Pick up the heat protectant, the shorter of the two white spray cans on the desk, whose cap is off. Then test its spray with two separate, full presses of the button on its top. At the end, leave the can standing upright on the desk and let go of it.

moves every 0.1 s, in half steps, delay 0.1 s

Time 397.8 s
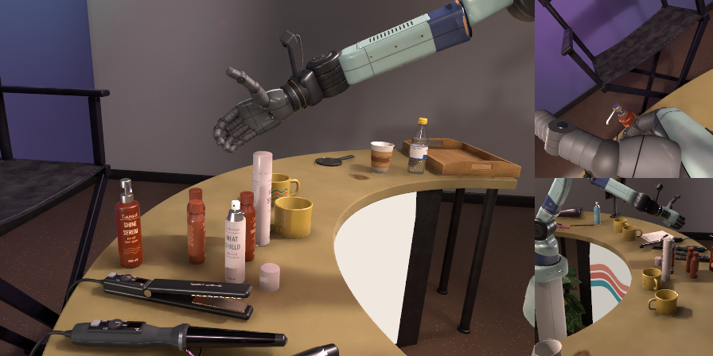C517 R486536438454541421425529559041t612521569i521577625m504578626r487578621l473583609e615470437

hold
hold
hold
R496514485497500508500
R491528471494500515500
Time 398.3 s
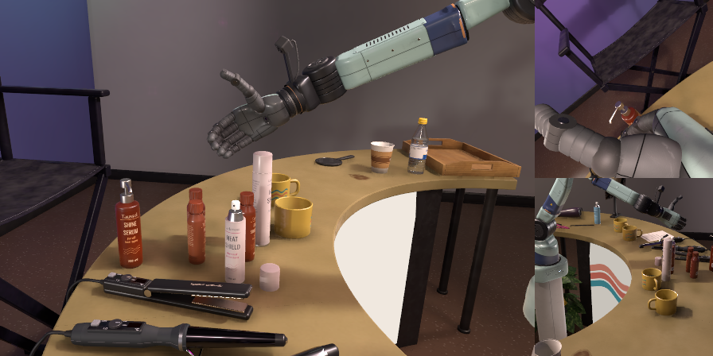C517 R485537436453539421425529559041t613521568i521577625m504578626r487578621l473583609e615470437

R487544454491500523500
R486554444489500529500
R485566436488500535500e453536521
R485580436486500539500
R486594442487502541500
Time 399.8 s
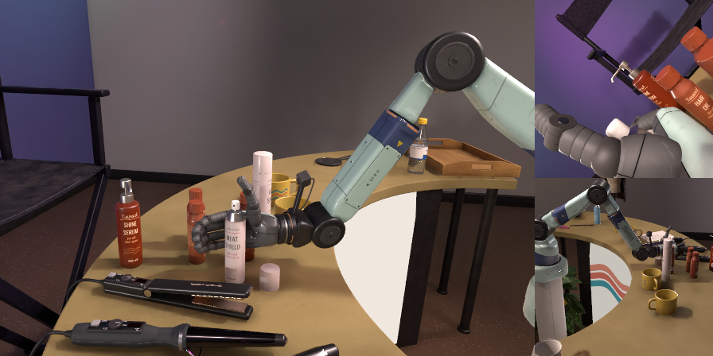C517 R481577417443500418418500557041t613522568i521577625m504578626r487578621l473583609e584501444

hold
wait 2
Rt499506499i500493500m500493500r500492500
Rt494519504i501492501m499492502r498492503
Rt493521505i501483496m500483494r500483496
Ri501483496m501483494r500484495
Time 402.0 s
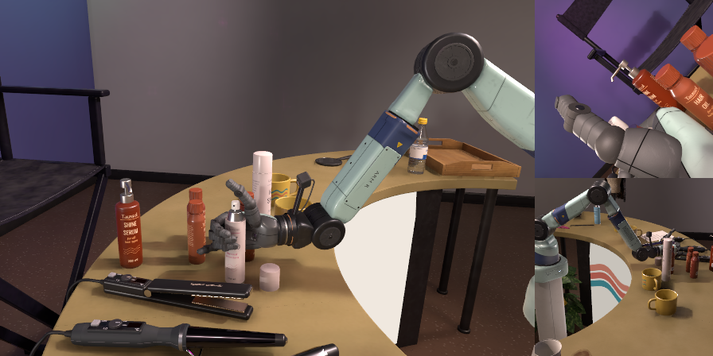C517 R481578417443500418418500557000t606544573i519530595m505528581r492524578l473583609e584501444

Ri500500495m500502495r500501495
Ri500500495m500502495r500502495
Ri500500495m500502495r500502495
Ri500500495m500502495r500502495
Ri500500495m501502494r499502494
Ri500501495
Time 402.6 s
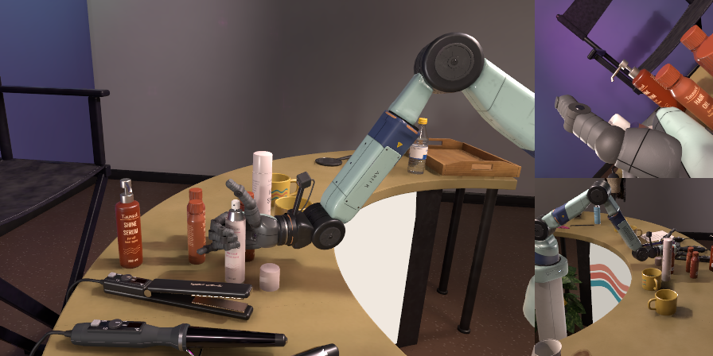C517 R481578417443500418418500557000t606544573i519530585m506531576r492527573l473583609e584501444

Ri500501495m501501494r499501494
Ri500501495r499501493
hold
R500498500i500501497l495499500
R500480500i500501497r500501495
R500460500l495499500
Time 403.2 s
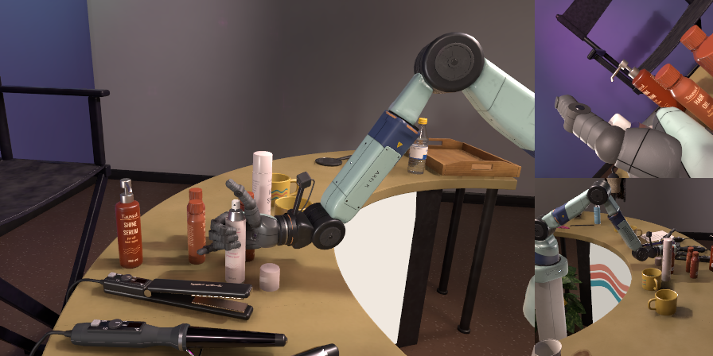C517 R481577417443500418418500557000t606544573i519532578m506530576r491526572l468582609e585501444

R500434500i500502497
R500418500
R500414500r499501495
R500422500
R500448500
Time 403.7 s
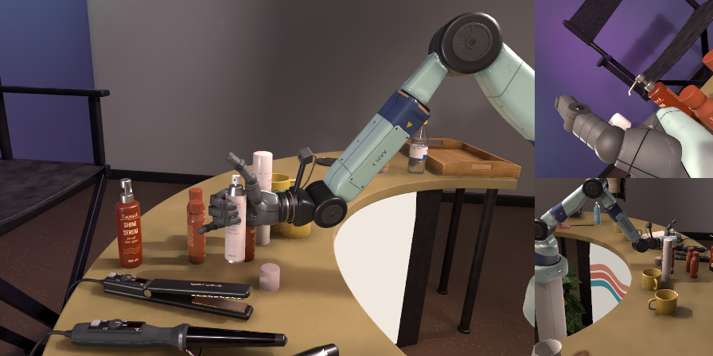C517 R481561417443500418418500557000t606544573i519533577m506530576r491526572l467582609e592491443

R500472500
hold
hold
hold
Rt497506503
Rt489517505
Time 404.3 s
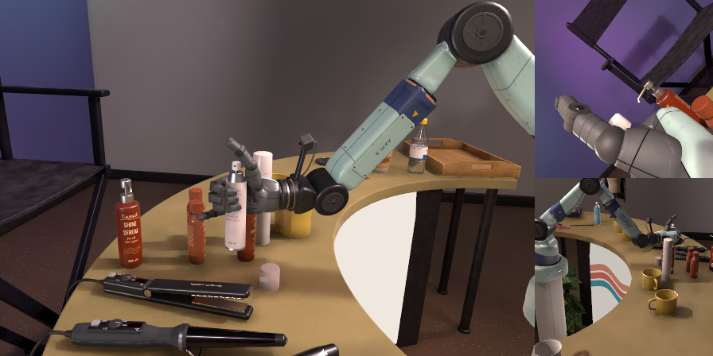C517 R481559417443500418418500557000t605544574i519533577m506530576r491526572l467582609e593489442

Rt482523504
Rt480522502
Rt477520500
Rt476518499
Rt476517497
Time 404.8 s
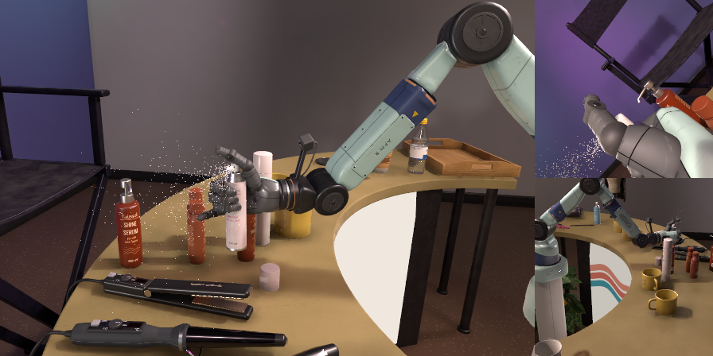C517 R481559417443500418418500557000t582569577i519533577m506531576r491526572l467582609e593489442

Rt477515496r500501496
hold
hold
Rt519483501
Rt522480499
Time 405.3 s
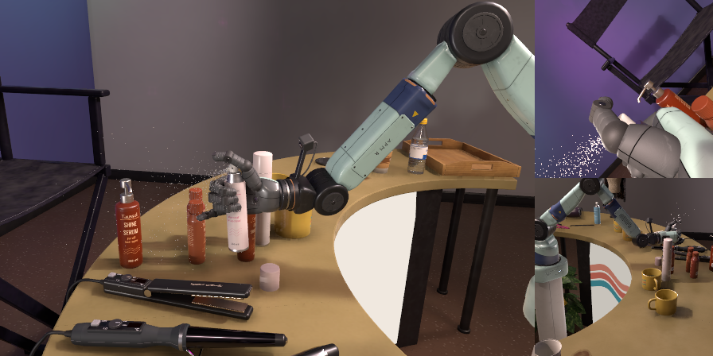C517 R481559417443500418418500557000t579570576i519533577m506531576r491526572l467582609e593489442

Rt522480498r500501496
Rt519477493m500501496
Rt512481495
Rt505487496
hold
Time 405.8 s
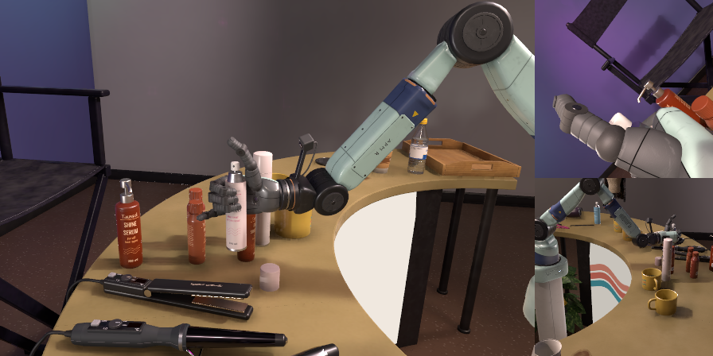C517 R481559417443500418418500557000t608538571i519533577m506531576r491526572l467582609e593489442

Rt498500500
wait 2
Rt498506502
Rt493515506
Rt488520506
Rt487520505
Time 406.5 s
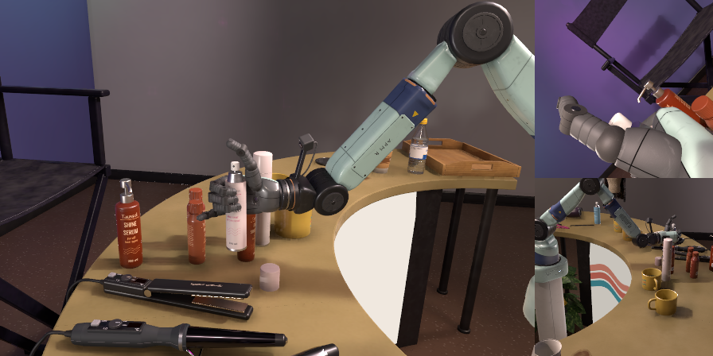C517 R481559417443500418418500557000t600550575i519533577m506531576r491526572l467582609e593489442

Rt486519503
Rt485518502
Rt484518502
Rt484517501
hold
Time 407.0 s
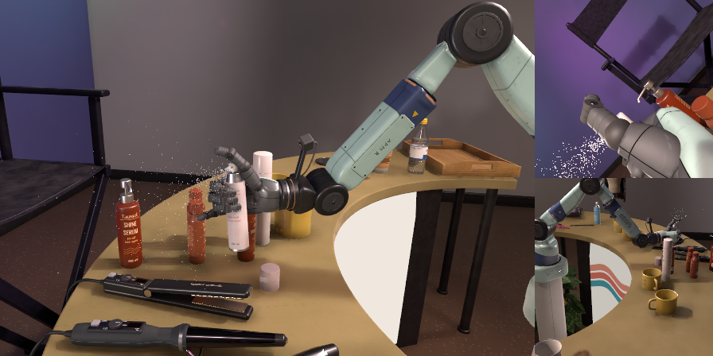C517 R481559417443500418418500557000t587568579i519534578m506531577r491526572l467582609e593489442

Rt489512500m500501495
hold
hold
hold
Rt517481497
Rt519477496r500501496
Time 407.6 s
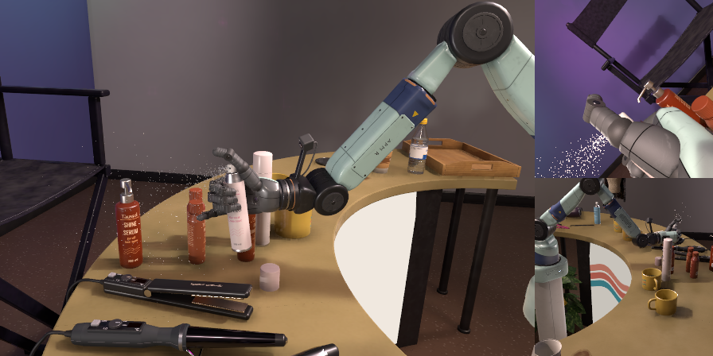C517 R481559417443500418418500557000t596560579i519534578m505531577r491526573l467582609e593489442

Rt516482495
Rt506492495
Rt506491494
Rt505489496
Rt505487497
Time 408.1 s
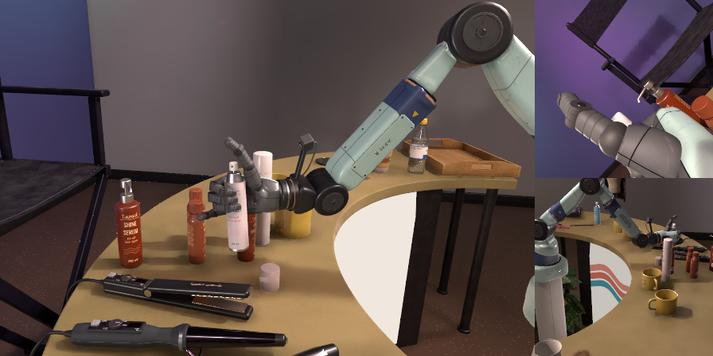C517 R481559417443500418418500557000t609541571i519533578m505531577r491526573l467582609e593489442

Rt502492499
hold
hold
R500522500
R500544500502500504500
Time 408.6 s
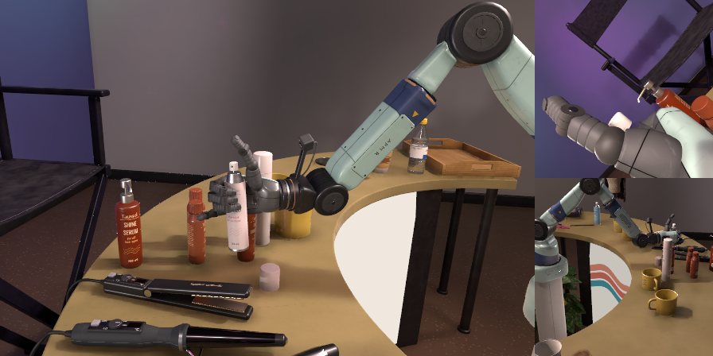C517 R481559417443500418418500557000t611535570i519533578m505531577r491526573l467582609e593489443

R500566498501500506500
R500572498501500508500
R500568498501500506500
R500556498502500504500
R500534498
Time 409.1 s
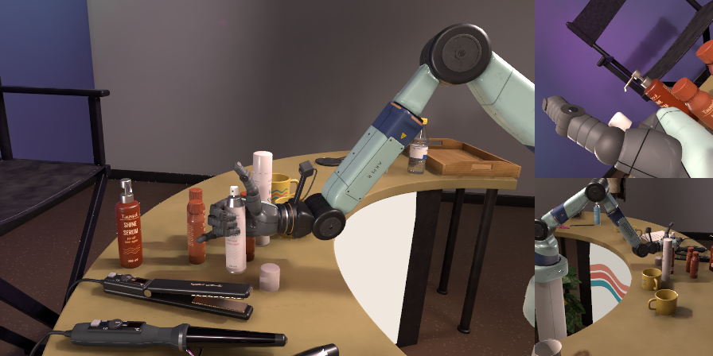C517 R481573417443498418418496557000t611535570i519533578m505531577r491526573l467582609e586499444

R500516498502500502500
hold
R500502500
hold
hold
R500502500
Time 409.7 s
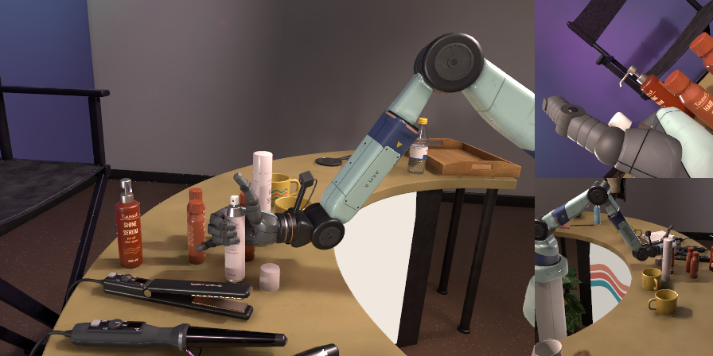C517 R481575417443498418418494557000t611535570i519533578m505531577r491526573l467582609e584501444

R500506500
R500512500
R500514500
R500514500
R500514500
R500512500
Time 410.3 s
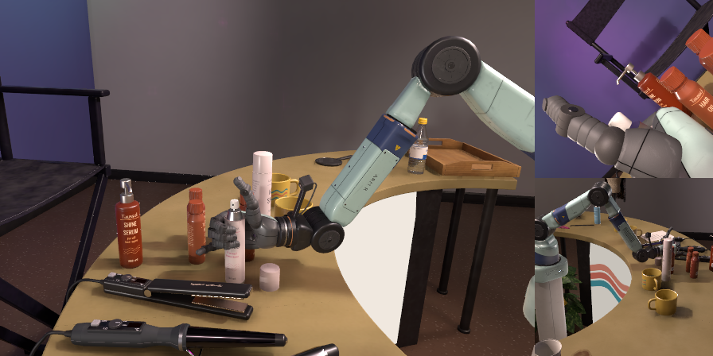C517 R481577417443498418418494557000t611535570i519533578m505531577r491526573l467582609e583503444

R500500500
hold
hold
hold
hold
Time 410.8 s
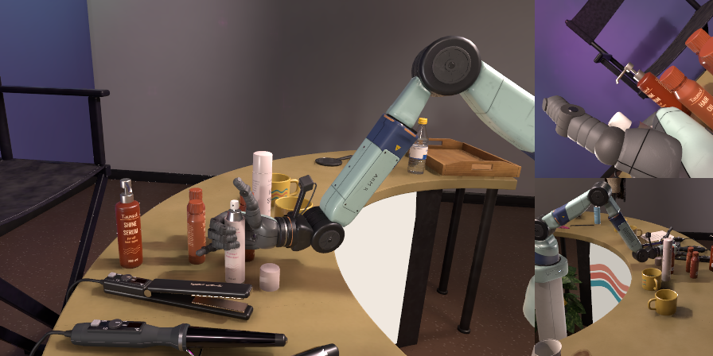C517 R481577417443498418418494557000t611535570i519533578m506531577r491526572l467582609e584503444

hold
Rt502493496i500499503m500500505r500500506
Rt500498498i501500505m500503509r500503509
Rt500499498i501503508r499503509
Ri502504508m500504509r498503509
Ri502504508m500504509r498504509
Ri501505508m500505509r499505508
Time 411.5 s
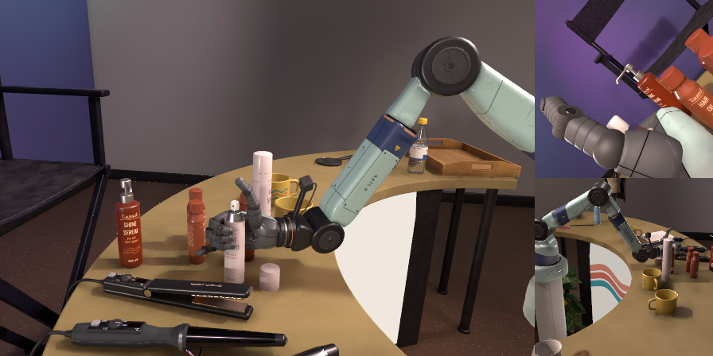C517 R481577417443498418418494557000t611533568i521536587m505535588r490529584l467582609e584503444

Ri500505507m500505508r500505508
Ri499506507m500506508r500506508
Ri499506507m500506508r500506508
Ri500507507m499507508r500507508
Ri501507507m499507508r500507507
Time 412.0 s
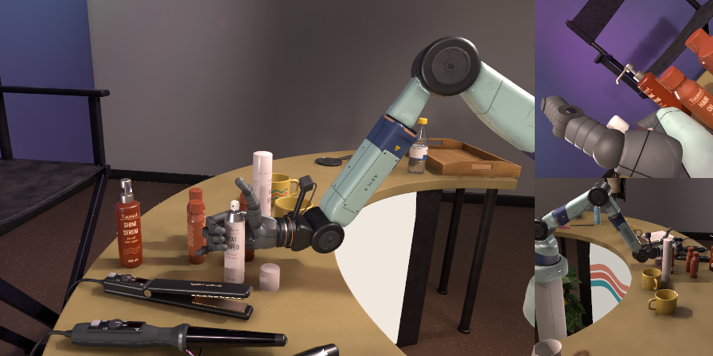C517 R481577417443498418418494557000t611533568i520544599m506543601r490537597l467582609e584503444

Ri503507506m499508507r499508507
Ri500506506m499508507r500508507
Ri500505504m500509506r500509506
R500494504i500503504m500509506r500509506
R501486510i499503503m500510505r499509506
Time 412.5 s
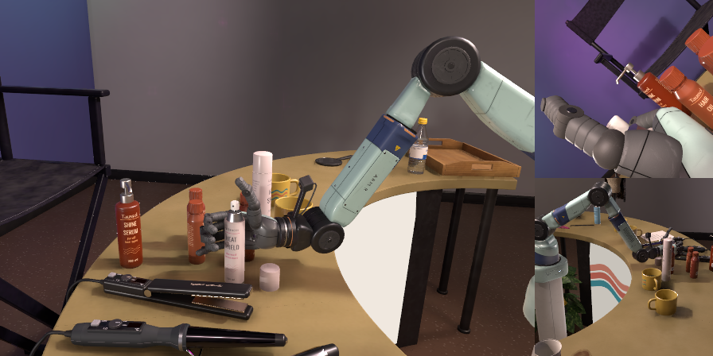C517 R481577417443498418418494557007t611533568i522554608m504556613r489550608l467582609e584503444

R502468514i499502503m500509505r499510505
R504448515i499502503m500507504r499510505
R507424511i500502503m500505504r499511504
R509404511i500502503m500504503r500508504
R517388512i500502503m500503503r500506503
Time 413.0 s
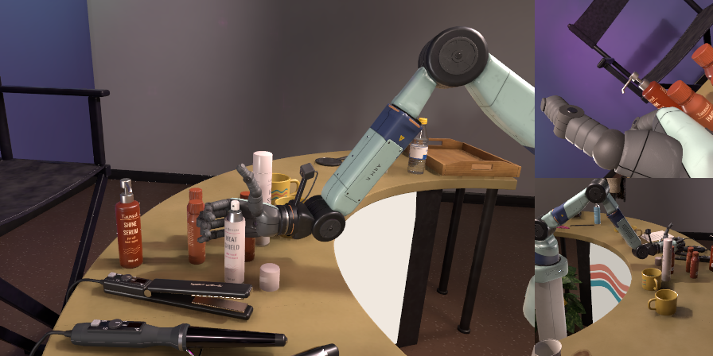C517 R482568419443498418418494557015t611533568i521557613m504568620r488565616l467582609e589495445

R531382513i500502503m500503503r500504503
R547386515i500503503m500503503r500504502
R561400517i500503503m500503503r500504502
R566418517i500503503r500504502
R565434515i500503503
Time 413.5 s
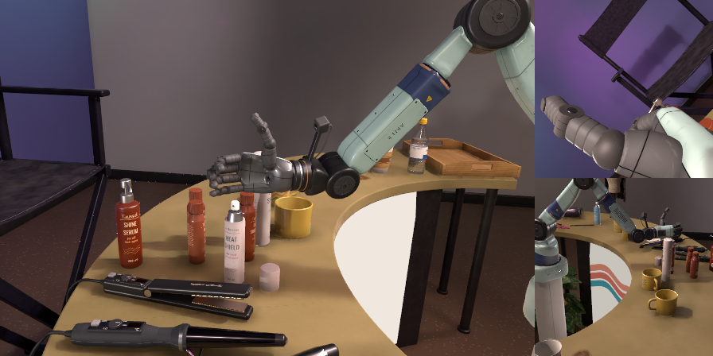C517 R490545422443498418418494557019t611533568i521561618m504573625r488572620l467582609e605478443

R551454512i500503502m500501500
R531474507i500504502
R514490504i500504502
hold
Ri500503502
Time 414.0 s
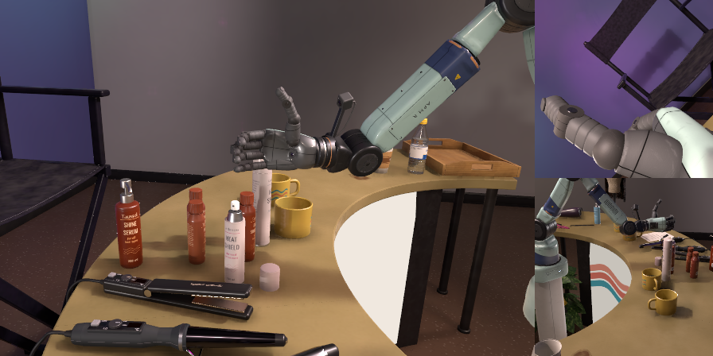C517 R498538424443498418418494557023t611533568i521567622m504574625r488574621l467582609e612473443

hold
Ri500503502
Ri500503502
Ri500503502
Ri500503501
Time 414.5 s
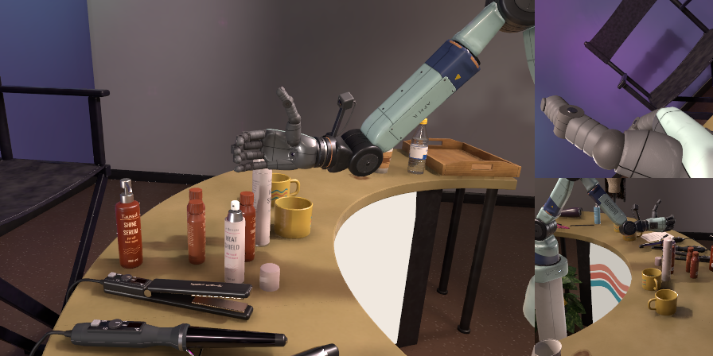C517 R498538424443498418418494557025t611533568i521572625m504574625r488574621l467582609e612473443

hold
hold
hold
hold
hold
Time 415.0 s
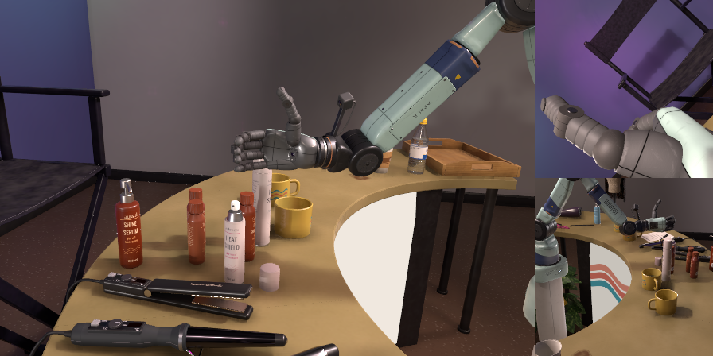C517 R498538424443498418418494557026t611533568i521573625m504574625r488574621l467582609e612473443

done
